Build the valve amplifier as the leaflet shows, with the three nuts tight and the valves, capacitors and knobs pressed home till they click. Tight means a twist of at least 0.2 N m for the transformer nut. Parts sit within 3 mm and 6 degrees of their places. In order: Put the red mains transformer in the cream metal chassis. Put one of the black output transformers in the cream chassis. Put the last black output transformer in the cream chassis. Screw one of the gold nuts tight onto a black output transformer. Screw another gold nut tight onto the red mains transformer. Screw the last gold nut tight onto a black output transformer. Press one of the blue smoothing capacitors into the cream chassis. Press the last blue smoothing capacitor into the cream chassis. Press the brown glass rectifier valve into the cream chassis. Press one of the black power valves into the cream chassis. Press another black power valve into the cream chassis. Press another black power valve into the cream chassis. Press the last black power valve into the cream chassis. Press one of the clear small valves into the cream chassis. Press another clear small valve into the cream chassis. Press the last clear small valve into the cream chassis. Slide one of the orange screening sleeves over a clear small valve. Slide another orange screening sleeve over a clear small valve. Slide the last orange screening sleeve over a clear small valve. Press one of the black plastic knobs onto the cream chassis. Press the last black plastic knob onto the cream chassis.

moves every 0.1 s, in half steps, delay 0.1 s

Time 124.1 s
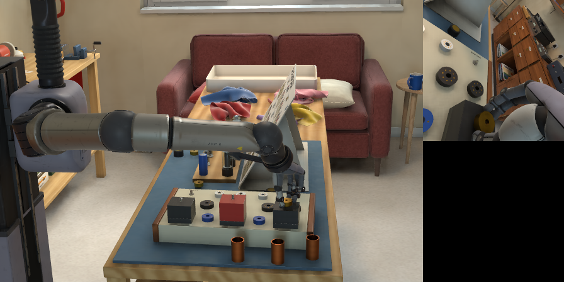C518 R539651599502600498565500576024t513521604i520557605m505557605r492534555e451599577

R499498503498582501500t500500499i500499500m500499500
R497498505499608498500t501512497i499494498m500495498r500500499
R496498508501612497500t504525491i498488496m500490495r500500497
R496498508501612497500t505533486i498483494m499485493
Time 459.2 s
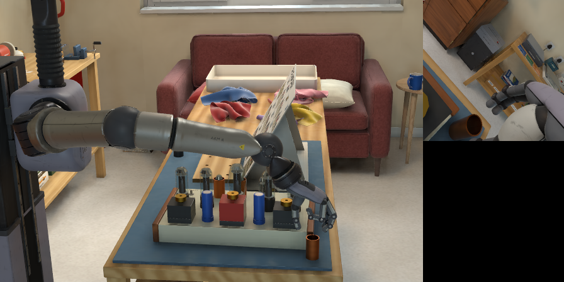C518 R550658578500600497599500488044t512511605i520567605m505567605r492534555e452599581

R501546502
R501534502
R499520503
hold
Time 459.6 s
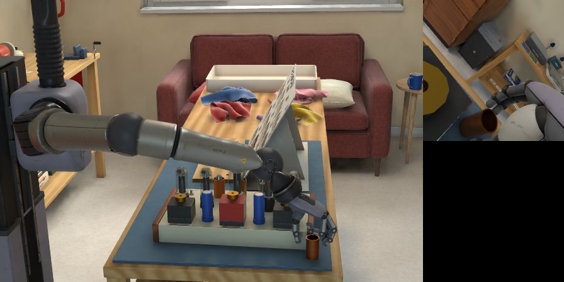C518 R550666578500600497599500488044t512511605i520567605m505567605r492534555e454603581

R499502503
hold
hold
hold
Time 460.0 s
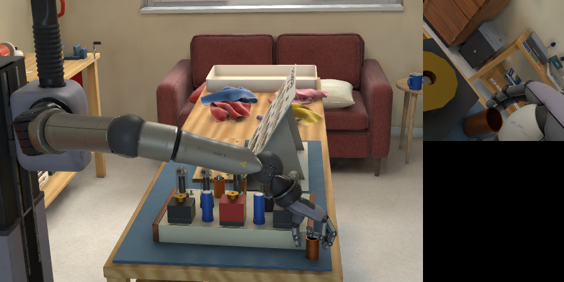C518 R550667578500600497599500488044t512511605i520567605m505567605r492534555e454603582

Rt500509500i500492500m500491500
Rt500502500i500498500m500498500
Rt501508499i500496500m500496499r500500499
Rt500505500i500494500m500494500r499500500
Rt500504500i500494500m500495500r500500501
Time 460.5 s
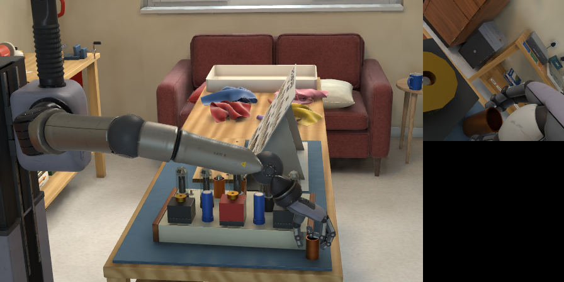C518 R550667578500600497599500488035t512516605i520563605m505563605r492534555e454604582

Rt500503500i500494500m500495500r500500501
Rt500501500i500498500m500499500
Rt501508498i499496499m500496499r500500498
Rt501515496i499493498m500493498
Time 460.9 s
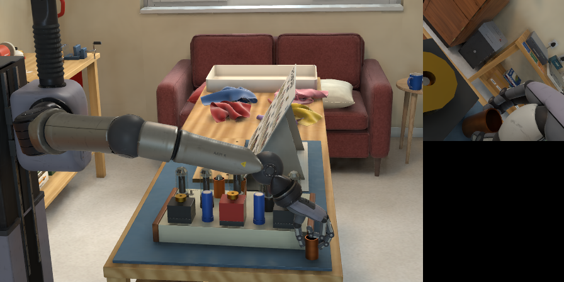C518 R550667578500600497599500488025t513520605i520557606m505558605r492534556e454603582

Rt502518495i499492498m499492497r500500497
R499492503i499492497
R499484503t501517495i499490497m500491496r500500498
R499468503m500491497r500500498
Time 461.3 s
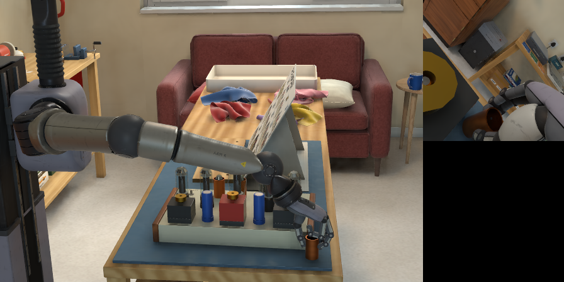C518 R550667578500600497599500488022t513522604i520556605m505557605r492534553e454603582

R497452503r500500498
R495450504
Rt502518495r500500498
R496484501
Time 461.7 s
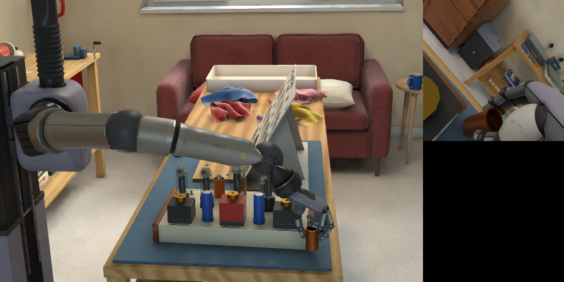C518 R550661579500600497599500488021t512522604i520556605m505556605r492534551e453600581

hold
Rt502517495r500501498
R499498503
R497478505500502500500
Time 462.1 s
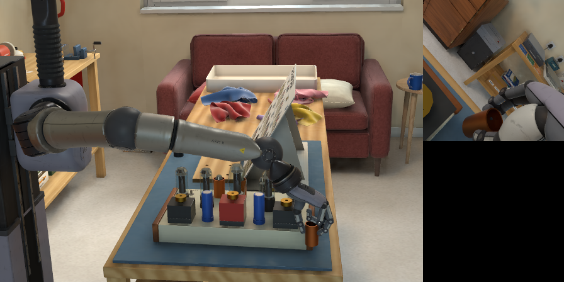C518 R550659578500600497599500488021t512522604i520556605m505556605r492534549e453599581

R496442508500508500500t502516495i498492498m500492497r500501499
R489404516500516500500t502516496e483448499
R475380527498520501500r500501499e474430498
R457378540499522503500
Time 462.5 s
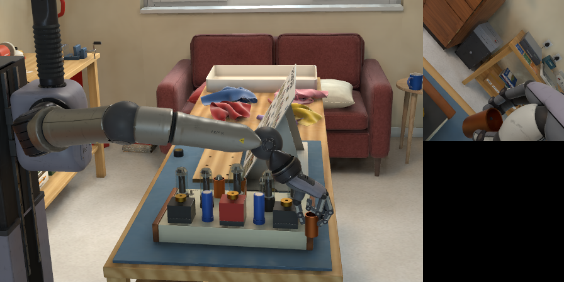C518 R549652579500600497599500484022t512522604i520556605m505556605r492535547e452595581

R438388553499522503500
R426406567501522502500t502515496i499492498m500493498
R421426584500522500500t502514496
R424446600501522502500e459434516
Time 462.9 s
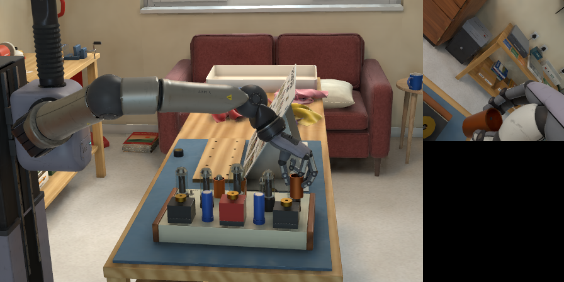C518 R540632587499600497596501471022t512522604i520556605m505556605r492536547e444580580

R431462614499522503500t501513496e474442530
R438476624499522503500m500494498e489450544
R448486627499522503500t501512497i499493498e503454558
R464496630501522502500t501514496e519464574
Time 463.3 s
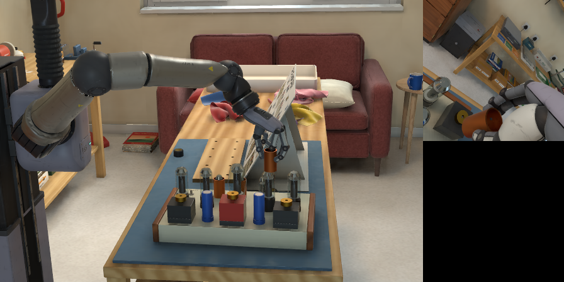C518 R528625605498600497591501459022t513522604i520556605m505556605r492536547e438569585

R485498632501524502500t501515496i499492498m500493497e534476590
R509516620501522502500t501516496e547496594
R524540597501520502500i499491498e555516589
R526564565501516502500e550528567
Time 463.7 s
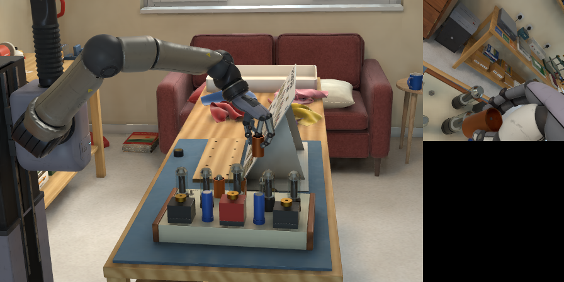C518 R524624627497600497585501447022t513522604i520556605m505556605r492536547e443564599

R516570535500510500500e536528538
R504558513t501514496i499492498
Rt501513497i499493498m500494498
R496510501t501512497i499494498m500495498
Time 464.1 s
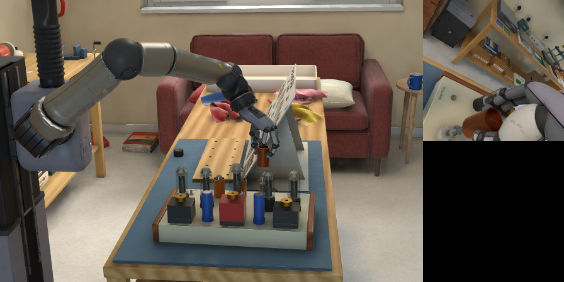C518 R528636635496600497580502441022t512522604i520556606m505556605r492536547e450569608

Rt501511497
hold
Rt501512497
Rt501515496i499493498m500494498
Rt502516496i498492498m500493498
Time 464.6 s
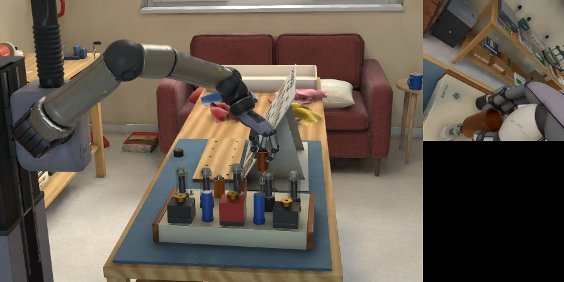C518 R528637635496600498580502441022t512521604i520556605m505556605r492536547e450569608

R500498500
hold
R500500500
R498500501t501514496i499492498
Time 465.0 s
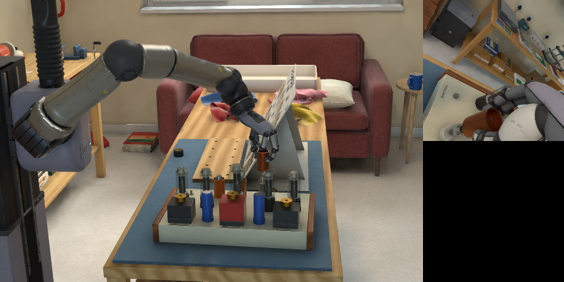C518 R528637635496600498581502441022t512522604i519556605m505556605r492536547e450569608

Rm500494498
Rt501513497
Rt501512497i499493498
R498502501
R496510501499502498500
